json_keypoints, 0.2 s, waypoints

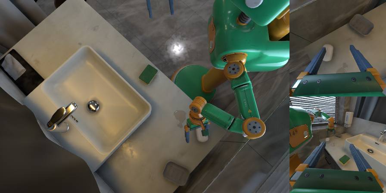R 347 -89 305, -14 97 -18, 99 14 -2, 80. L 184 427 115, -14 53 -84, 95 32 5, 80. Camera 414 422 1109, 1 -19 -98, -100 1 -1
{"right": {"points": [363.6, -205.9, 326.1, 297.1, -96.1, 305.9, 396.1, -82.0, 304.0]}, "left": {"points": [200.1, 363.7, 215.4, 230.9, 443.5, 117.5, 136.3, 411.4, 112.7]}}

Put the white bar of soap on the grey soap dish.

{"right": {"points": [363.7, -206.0, 325.9, 297.2, -96.1, 305.8, 396.2, -82.0, 304.0]}, "left": {"points": [185.2, 343.7, 195.2, 200.3, 422.2, 92.7, 112.7, 374.0, 91.7]}}
